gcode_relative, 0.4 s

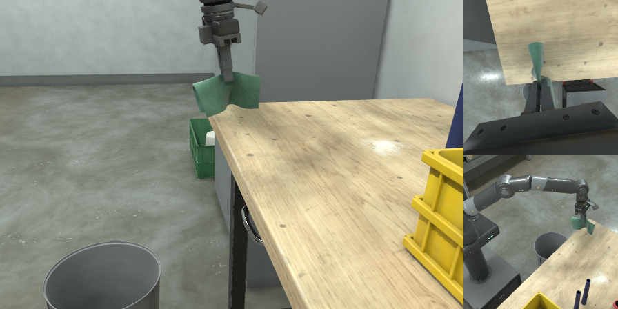R 663 480 996, 16 2 -99, 17 -99 1, 6. Camera 508 -379 1164, 18 91 -38, 98 -19 2

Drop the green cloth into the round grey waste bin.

G91 G1 X-88.2 Y24.9 Z22.6 A-0.7 B1.3 C5.6 S6.9
